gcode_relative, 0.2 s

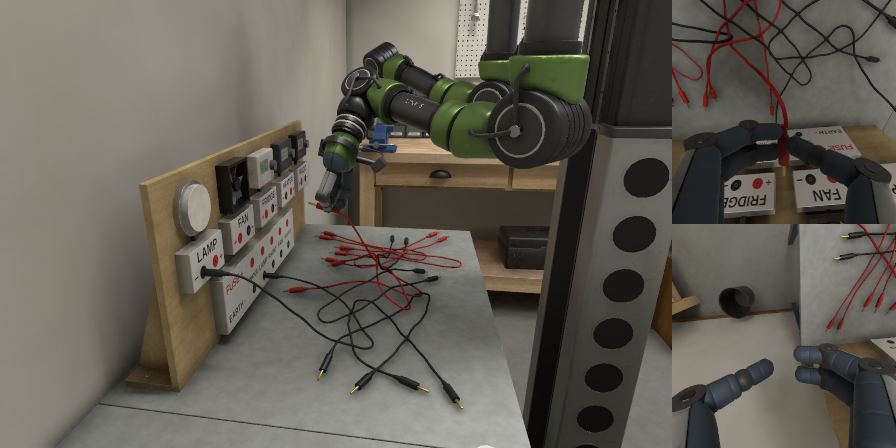R 382 -460 1055, 20 0 -98, 0 100 0, 19, tips 0 -19 129, 12 18 131, -12 18 131. L 392 80 996, 23 3 -97, 16 99 6, 4, tips 0 11 126, 12 -10 129, -12 -11 129. Base. Camera 225 874 1252, 18 -93 -33, -98 -18 -2

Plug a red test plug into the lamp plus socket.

T1 G91 G1 X0.0 Y0.0 Z0.0 A0.0 B0.0 C0.0 S19.6
T2 G91 G1 X14.7 Y49.8 Z0.6 A4.3 B4.0 C3.5 S0.0
